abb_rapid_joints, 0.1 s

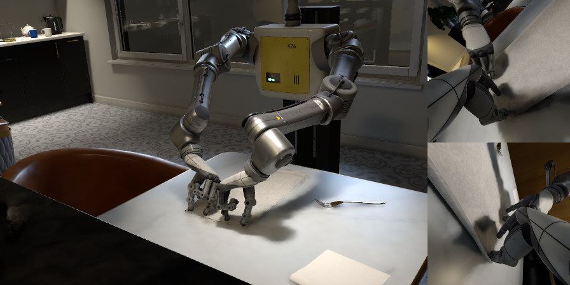R joints 99 -2 -143 30 -149 -27 -115, 823 134 15, 57 6 -82, -8 100 2, 19, tips 15 26 134, 16 75 135, 6 47 80, -11 43 71. L joints 69 35 -49 39 102 -72 -81, 815 252 16, 16 0 -99, -8 100 -1, 19, tips 15 -25 133, 16 -75 135, 6 -47 80, -11 -44 71. Torso joints 603. Camera 1631 878 588, -72 -61 -33, -62 78 -6
T_ROB_R: MoveAbsJ [99.0,-1.6,-142.9,29.5,-148.9,-26.9,-115.1], vmax, fine, tool0;
T_ROB_R: g_MoveTo 18.8;
T_ROB_R: Set_thumb [14.5,26.0,134.2];
T_ROB_R: Set_index [16.3,75.1,134.9];
T_ROB_R: Set_middle [6.4,46.9,80.3];
T_ROB_R: Set_ring [-10.8,43.4,71.2];
T_ROB_L: MoveAbsJ [68.8,34.5,-48.6,39.2,102.1,-71.8,-80.9], vmax, fine, tool0;
T_ROB_L: g_MoveTo 19.0;
T_ROB_L: Set_thumb [14.5,-25.5,133.4];
T_ROB_L: Set_index [16.5,-74.7,134.9];
T_ROB_L: Set_middle [6.4,-46.7,79.9];
T_ROB_L: Set_ring [-10.9,-43.7,71.5];
Set_torso [602.8];

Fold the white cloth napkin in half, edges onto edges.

T_ROB_R: MoveAbsJ [98.3,-2.0,-143.0,28.5,-149.3,-27.3,-114.8], vmax, fine, tool0;
T_ROB_R: g_MoveTo 19.2;
T_ROB_R: Set_thumb [14.5,25.4,134.6];
T_ROB_R: Set_index [15.5,75.4,135.3];
T_ROB_R: Set_middle [6.3,46.8,80.4];
T_ROB_R: Set_ring [-10.9,43.0,71.3];
T_ROB_L: MoveAbsJ [68.8,34.1,-48.5,38.2,102.2,-72.0,-81.6], vmax, fine, tool0;
T_ROB_L: g_MoveTo 5.8;
T_ROB_L: Set_thumb [15.5,-37.0,131.4];
T_ROB_L: Set_index [18.0,-64.2,132.9];
T_ROB_L: Set_middle [6.4,-46.7,76.9];
T_ROB_L: Set_ring [-10.9,-43.7,69.0];
